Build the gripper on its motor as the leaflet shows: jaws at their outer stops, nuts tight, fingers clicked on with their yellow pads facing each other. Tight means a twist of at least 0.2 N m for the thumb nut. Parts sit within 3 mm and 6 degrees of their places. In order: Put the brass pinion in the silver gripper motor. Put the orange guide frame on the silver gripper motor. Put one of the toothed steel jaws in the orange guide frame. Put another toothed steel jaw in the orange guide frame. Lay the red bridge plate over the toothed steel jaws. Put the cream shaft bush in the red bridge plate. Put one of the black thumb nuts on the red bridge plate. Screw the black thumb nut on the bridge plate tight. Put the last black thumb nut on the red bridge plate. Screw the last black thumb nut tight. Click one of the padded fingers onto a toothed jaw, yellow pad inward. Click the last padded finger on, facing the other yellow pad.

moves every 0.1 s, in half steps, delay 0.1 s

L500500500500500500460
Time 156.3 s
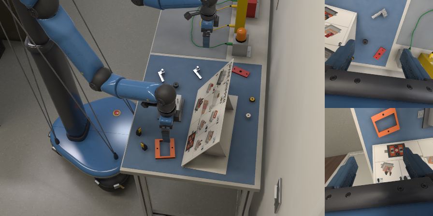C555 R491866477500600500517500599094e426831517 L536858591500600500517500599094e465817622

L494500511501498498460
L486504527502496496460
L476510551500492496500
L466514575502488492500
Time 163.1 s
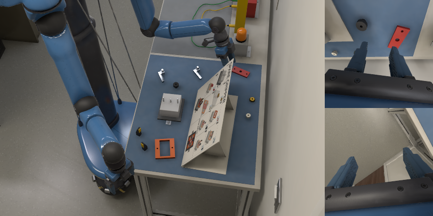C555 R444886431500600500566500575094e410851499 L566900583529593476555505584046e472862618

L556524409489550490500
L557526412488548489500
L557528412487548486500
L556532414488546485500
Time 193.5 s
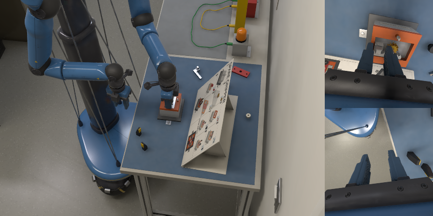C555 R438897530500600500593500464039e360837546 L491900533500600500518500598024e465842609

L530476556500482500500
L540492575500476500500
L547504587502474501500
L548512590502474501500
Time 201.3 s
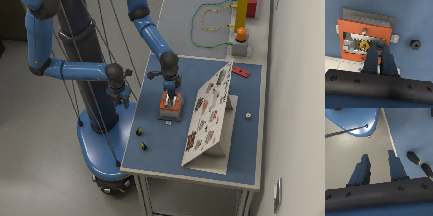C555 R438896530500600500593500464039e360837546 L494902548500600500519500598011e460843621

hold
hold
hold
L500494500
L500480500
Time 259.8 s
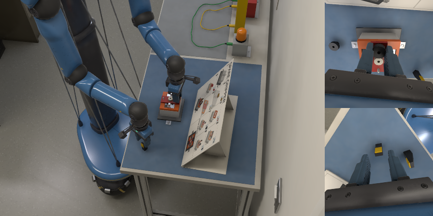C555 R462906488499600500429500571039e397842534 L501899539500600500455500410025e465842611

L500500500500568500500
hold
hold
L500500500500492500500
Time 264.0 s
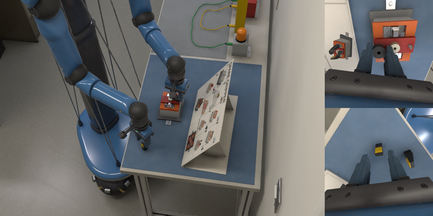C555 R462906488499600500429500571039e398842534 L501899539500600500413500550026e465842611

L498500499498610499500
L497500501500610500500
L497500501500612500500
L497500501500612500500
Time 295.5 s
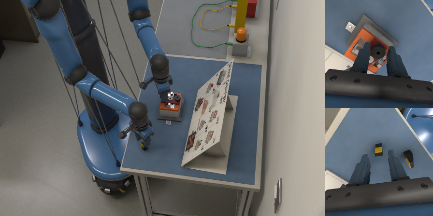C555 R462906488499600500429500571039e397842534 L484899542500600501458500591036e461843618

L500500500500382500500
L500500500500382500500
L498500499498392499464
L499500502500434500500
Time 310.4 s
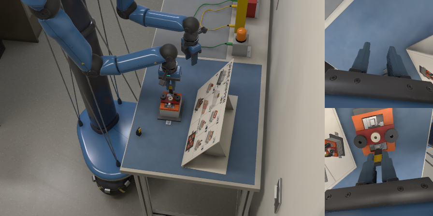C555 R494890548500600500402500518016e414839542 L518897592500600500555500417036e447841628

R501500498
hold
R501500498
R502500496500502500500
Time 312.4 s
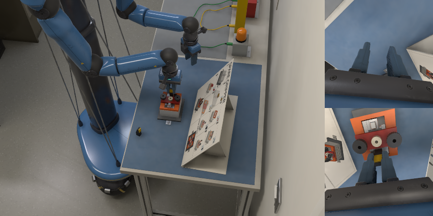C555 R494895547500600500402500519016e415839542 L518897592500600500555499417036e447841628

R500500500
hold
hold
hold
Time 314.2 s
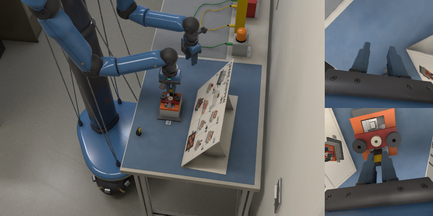C555 R494895547500600500402500519016e414839542 L518897592500600500555500417036e447841628

hold
R499498502500500500512
hold
hold
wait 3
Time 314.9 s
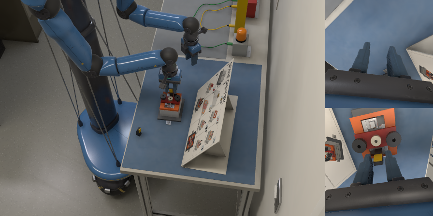C555 R494895547500600500402500519028e414839542 L518897592500600500555500417036e447841628

R499496497
R501480498
R500462500
R496452495500506500500
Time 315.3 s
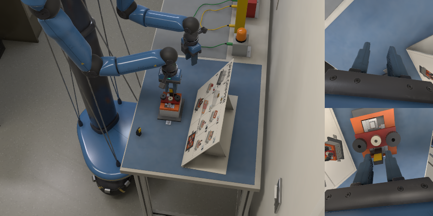C555 R494893547500600500402500519028e414839542 L518897592500600500555500417036e447841628

R488454489499516502510
R476472476501534503500
R466490465502550501500
R461504457500556500500
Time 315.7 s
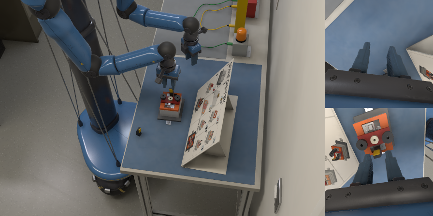C555 R491884545500600500405500532036e413840541 L518897592500600500555500417036e447841628

R458510456500558500500
R458514458500560500500
R458516458499560502500
R459518457499560502500
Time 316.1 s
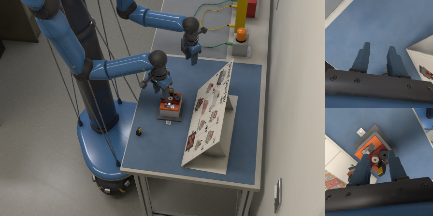C555 R482886535500600501429500570038e404842539 L518897592500600500555500417036e447841628

R461520457500560500500
R459520457500558500500
R457520457499558502500
R458522458500560500500
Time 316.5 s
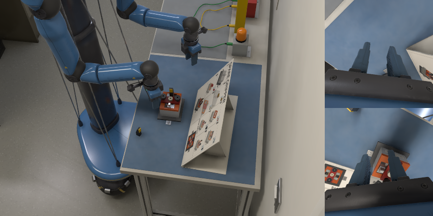C555 R473890526500600501467499595038e395842539 L518897592500600500555500417036e447841628

R461524457498560499500
R459526457497558501500
R458528458499558502500
R458532458500558500500
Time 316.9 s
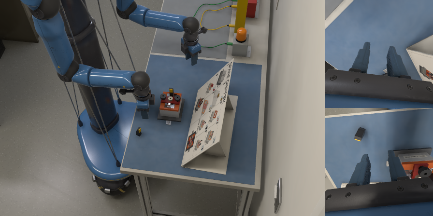C555 R464896516500600500513500599038e388843540 L518897592500600500555500417036e447841628

R462534460500554500500
R473534470500540500500
R484532483500524500500
R494518495
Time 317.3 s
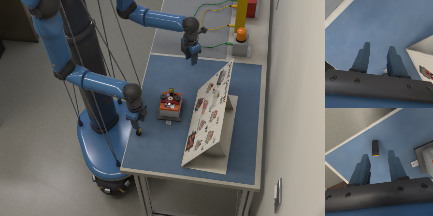C555 R456903508500600501550499587038e384843542 L518897592500600500555500417036e447841628

R498504499497502501500
hold
R500498500500500500500
R499500502
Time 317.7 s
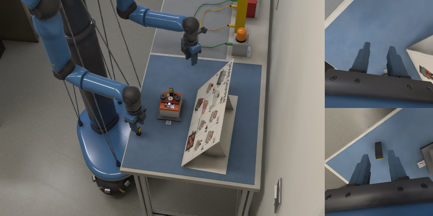C555 R456906507500600500554500584038e384843543 L518897592500600500555500417036e447841628

R499504502
R499512502
R499528502
R499538502
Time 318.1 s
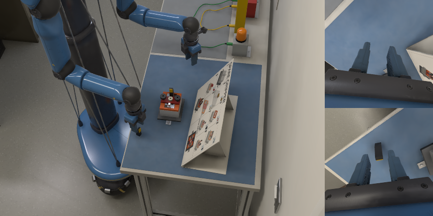C555 R455907507500600501554500584038e384843543 L518897592500600500555500417036e447841628

R500532500
R500520500
R500510500
hold
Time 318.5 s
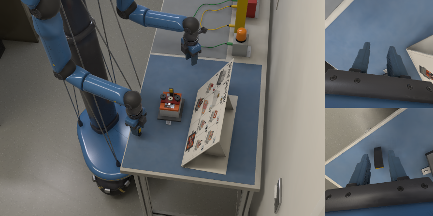C555 R455914507500600501554500584038e385843542 L518897592500600500555500417036e447841628

hold
R500500500500500500462
hold
hold
hold
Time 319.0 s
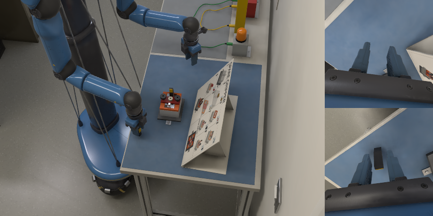C555 R455914507500600501554500584026e385843542 L518897592500600500555500417036e447841628

hold
hold
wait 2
R503480504500496500500
R506460505500488500500
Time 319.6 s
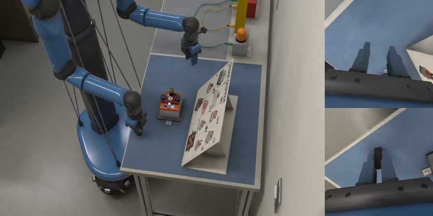C555 R455914508500600501553500585016e385843542 L518897592500600500555500417036e447841628

R519452515498468499500
R531452523500450500500
R538458526500442500500
R540464527500440500500
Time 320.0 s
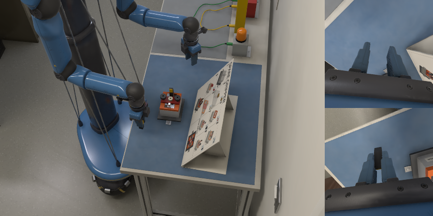C555 R460903511500600500528500596016e386843541 L518897592500600500555500417036e447841628

R540468527500440500500
R538472526500440500500
R537474528500440500500
R537474528500440500500
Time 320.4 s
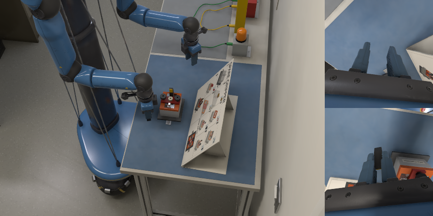C555 R469897517500600499481501598016e391843539 L518897592500600500555500417036e447841628

R538476526502440501500
R540476527500440500500
R537478528500440500500
R537480528501440498500
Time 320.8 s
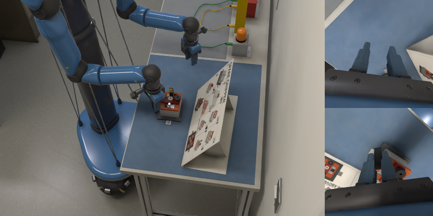C555 R478891523500600499439501579016e399842538 L518897592500600500555500417036e447841628

R538482526501442498500
R538484526500442500500
R538490526500440500500
R535496527500444500500
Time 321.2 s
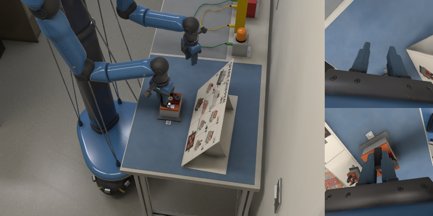C555 R486888529500600500410500545016e406841538 L518897592500600500555500417036e447841628

R526508520500458500500
R517516511500474500500
R507512504501488498500
hold
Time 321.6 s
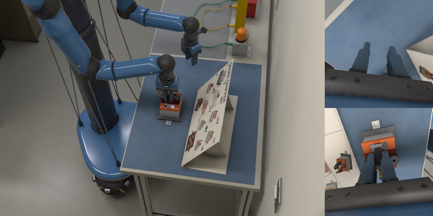C555 R491890533500600500402500518016e412840538 L518897592500600500555500417036e447841628

hold
hold
hold
R499502502499500502500
R499504502499502502500
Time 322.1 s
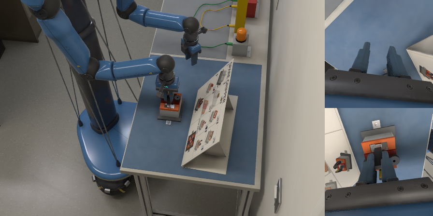C555 R491890533501600500402501518016e411840538 L518897592500600500555500417036e447841628

R500508500499502502500
R500510500
R500510500
R498510499
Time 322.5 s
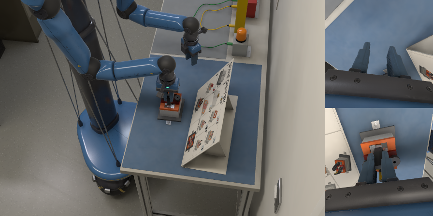C555 R491892533499600500402499518016e412840539 L518897592500600500555500417036e447841628

R500510500
R500512500
R500510500
R497510501
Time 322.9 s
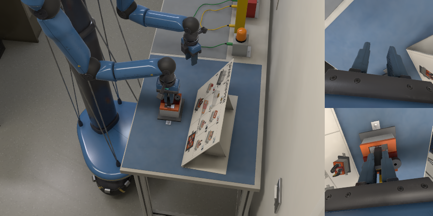C555 R491894533499600500402500518016e412840539 L518897592500600500555500417036e447841628

R500510500
R500516500
R500520500
R500524500
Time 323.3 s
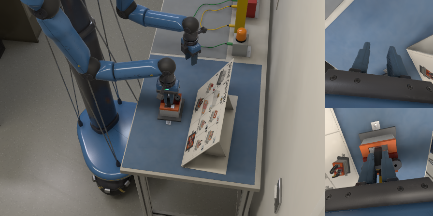C555 R491895533500600499402500519016e412840538 L518897593500600500555499417036e447841628

R500500500
R500500500
hold
hold
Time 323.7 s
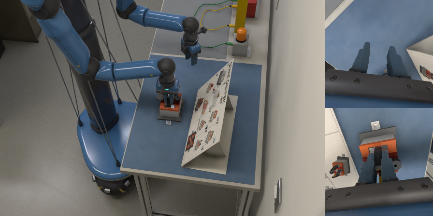C555 R491895533499600500402500518016e412840539 L518897592500600500555500417036e446842628

hold
hold
R498496499
R498492499
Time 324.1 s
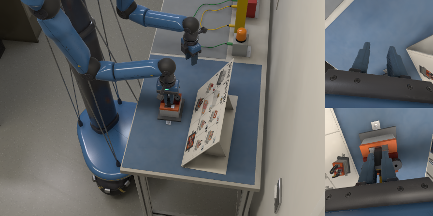C555 R491895533500600500402500519016e412840539 L518897592500600500555500417036e447841628

hold
hold
hold
R497498501
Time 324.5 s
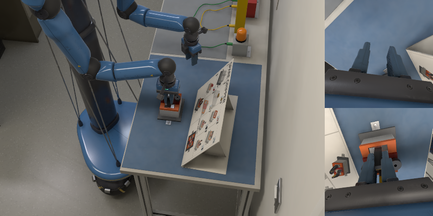C555 R491895533499600500402499518016e412840539 L519897592500600500555500417036e447841628

hold
hold
hold
R500500500500500500500
hold
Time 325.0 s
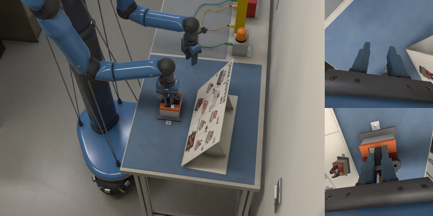C555 R491895533500600500402500519016e411840539 L518897592500600500555500417036e447841628

hold
hold
R500498500500500500513
hold
hold
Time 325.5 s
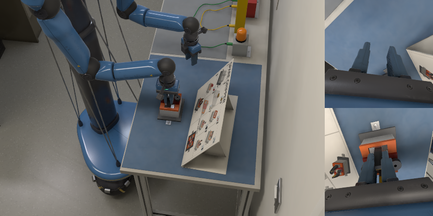C555 R491895533500600499402500519016e411840539 L518897592500600500555500417036e447841628

hold
hold
R500490500
R500474500
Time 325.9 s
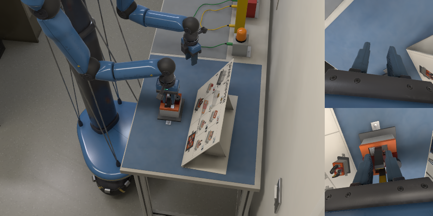C555 R491895533500600499402500519029e411840539 L518897592500600500555500417036e447841628

R498458499
R498446499500500500540
R488436494498502495540
R471430487497508487540
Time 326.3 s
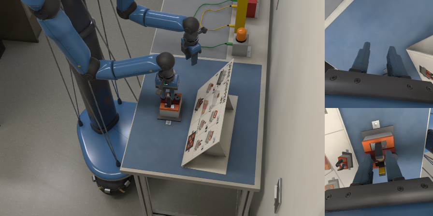C555 R491884533501600499402501519029e412840538 L518897592500600500555500417036e447841628

R455430479498512481540
R446432474499514477540
R441436474498514474540
R442440472498514474529
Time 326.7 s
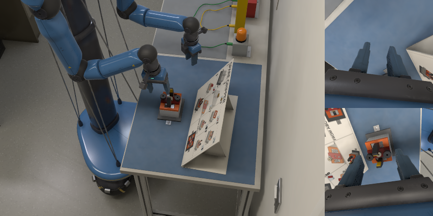C555 R481869528516599497405516527072e400842539 L518897592500600500555500417036e447841628

R451452477498514479500
R465468484498510486500
R482482491500504491500
hold
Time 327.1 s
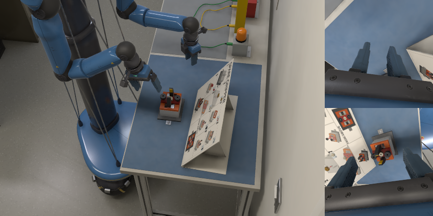C555 R471860524530595494411530535094e386843541 L518897592500600500555500417036e447841628

hold
hold
hold
hold
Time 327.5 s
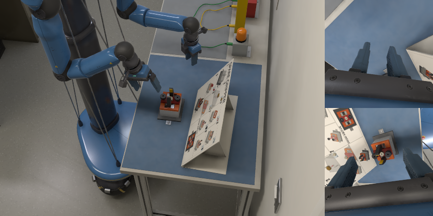C555 R471859524531595494411531535094e385843541 L518897592500600500555500417036e447841628

hold
hold
hold
hold
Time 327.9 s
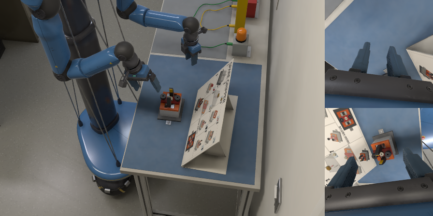C555 R471859524531595494411531535094e385843541 L518897592500600500555500417036e447841628

hold
hold
hold
hold
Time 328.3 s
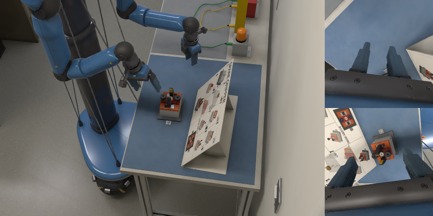C555 R471859524531595494411531535094e385843541 L518897592500600500555500417036e447841628

done
